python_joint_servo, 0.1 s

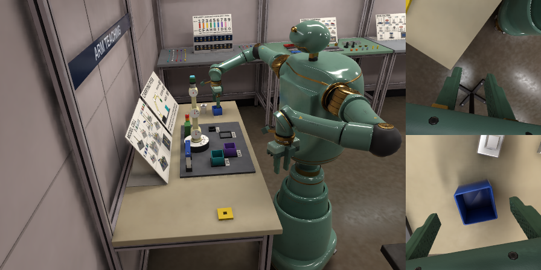R joints 63 97 -81 89 -107 78 -27, 313 -618 934, 1 1 -100, -6 -100 -1, 97. L joints 113 75 -107 135 127 -106 15, 333 304 1050, -1 0 -100, -98 -21 1, 33. Torso joints 367. Base. Camera 813 1120 1727, -19 -85 -50, -97 25 -5
right.servo_j([1.102, 1.685, -1.415, 1.560, -1.875, 1.365, -0.466])
right.gripper.move(0.097)
left.servo_j([1.974, 1.311, -1.861, 2.351, 2.218, -1.843, 0.253])
left.gripper.move(0.033)
torso.move(0.367)
base.move(0.000, 0.000, 0.000)

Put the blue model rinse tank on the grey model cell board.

right.servo_j([1.098, 1.683, -1.416, 1.544, -1.870, 1.361, -0.479])
right.gripper.move(0.095)
